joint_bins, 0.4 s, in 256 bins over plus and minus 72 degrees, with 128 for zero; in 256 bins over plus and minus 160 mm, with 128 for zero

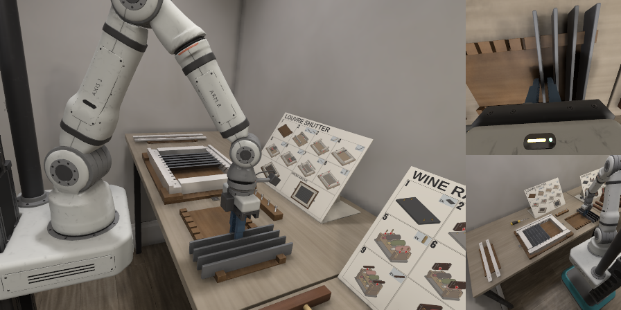R joints 28 18 128 0 34 -30, 410 -186 37, 0 0 -100, 4 -100 0, 16. Torso joints 429. Base. Camera 126 -706 445, 41 85 -32, 91 -41 9

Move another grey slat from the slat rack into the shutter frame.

128 128 128 128 128 128 0 128 128 128 128
